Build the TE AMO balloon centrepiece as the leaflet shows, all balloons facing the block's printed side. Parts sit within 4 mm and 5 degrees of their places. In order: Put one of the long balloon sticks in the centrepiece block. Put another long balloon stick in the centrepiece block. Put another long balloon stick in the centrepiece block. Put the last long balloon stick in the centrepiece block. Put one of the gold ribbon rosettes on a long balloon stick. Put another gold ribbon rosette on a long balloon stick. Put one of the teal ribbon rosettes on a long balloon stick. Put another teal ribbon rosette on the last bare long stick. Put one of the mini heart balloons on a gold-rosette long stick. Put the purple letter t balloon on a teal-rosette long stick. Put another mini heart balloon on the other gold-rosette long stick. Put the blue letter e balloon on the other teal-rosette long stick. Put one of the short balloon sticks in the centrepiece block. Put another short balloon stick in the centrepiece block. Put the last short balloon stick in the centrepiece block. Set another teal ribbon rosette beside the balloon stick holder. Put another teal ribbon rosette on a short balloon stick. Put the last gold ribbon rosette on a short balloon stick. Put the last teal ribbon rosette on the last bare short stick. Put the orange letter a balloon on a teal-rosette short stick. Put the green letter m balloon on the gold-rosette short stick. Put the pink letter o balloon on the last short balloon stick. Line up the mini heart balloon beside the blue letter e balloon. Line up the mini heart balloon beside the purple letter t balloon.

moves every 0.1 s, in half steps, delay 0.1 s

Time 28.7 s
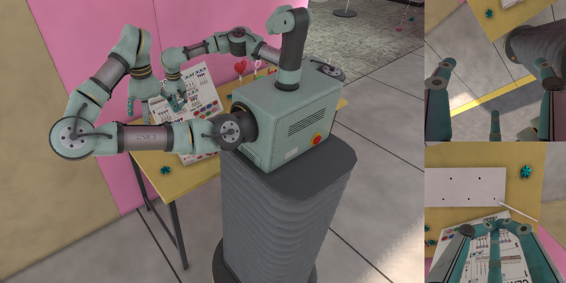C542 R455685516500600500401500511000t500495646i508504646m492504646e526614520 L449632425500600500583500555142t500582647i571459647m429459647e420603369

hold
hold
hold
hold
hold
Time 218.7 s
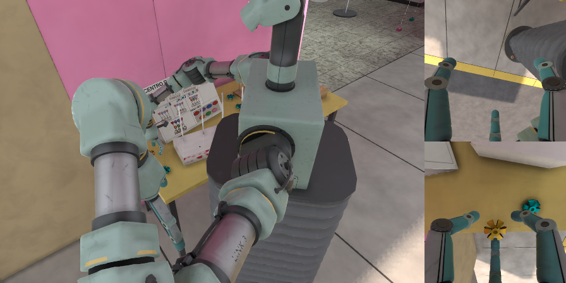C542 R422731497500600500504500400064t500460647i535520647m465520647e482637511 L466613325500600500521500598142t500582647i571459647m429459647e484584264

hold
hold
R498498496500506500500m500499499
R489496491500512500500
R479496481500522500500
R472496476502530502500
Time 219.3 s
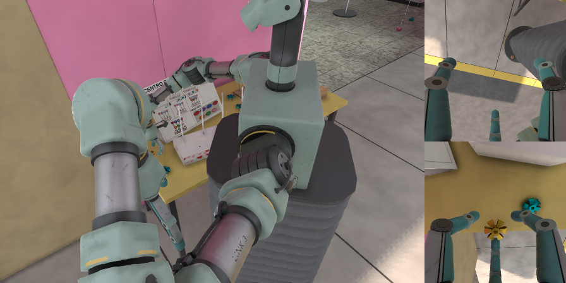C542 R421731496500600500502500400064t500460647i535520647m465520647e481637510 L466613325500600500521500598142t500582647i571459647m429459647e484584264

R468498472502534502500
R466498474502534500500
R470496478500530500500
R477494481500524500500
R487496489500516500500
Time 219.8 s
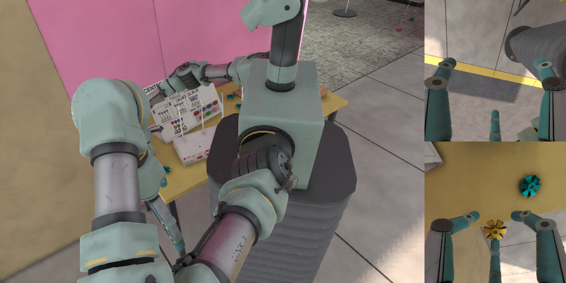C542 R414731491500600500478500402064t500460647i535520647m465520646e475639502 L466613325500600500521500598142t500582647i571459647m429459647e484584264

R496496494
hold
hold
hold
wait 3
R517496509
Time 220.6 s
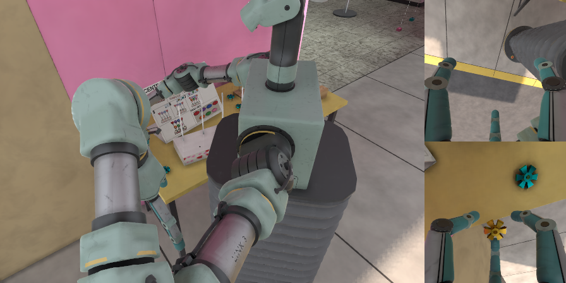C542 R412730490500600500473500404064t500460647i535520647m465520646e474639501 L466613325500600500521500598142t500582647i571459647m429459647e484584264

R529494516
R538492526
R542492527
R542492527
R540492523
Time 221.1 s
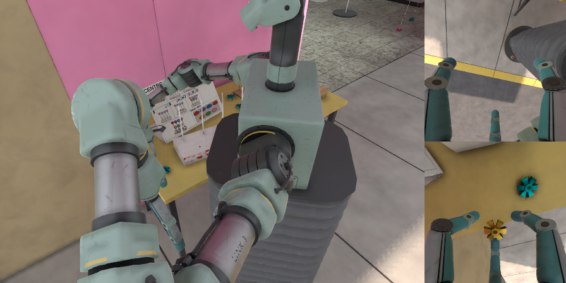C542 R418730493500600501473501404064t500460647i535520647m465520646e478637506 L466613325500600500521500598142t500582647i571459647m429459647e484584264

R527492516
R517494509
hold
Rt500504500i496498500m504498500
Rt500512500i490494500m510494500
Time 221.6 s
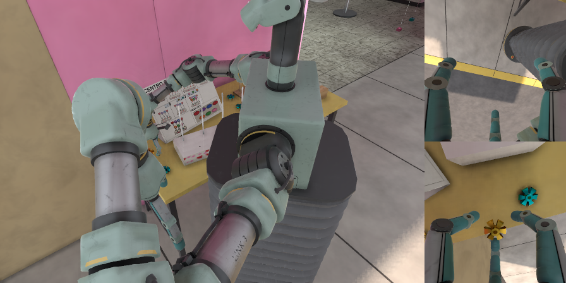C542 R422729496500600500473500404064t500460647i535520647m465520646e482636511 L466613325500600500521500598142t500582647i571459647m429459647e484584264

Rt500512500i490494500m510494500
Rt500512500i490494500m510494500
Rt500502500i498499500m502499500
Rt500505499i494497498m506497498
Ri495497498m505497498
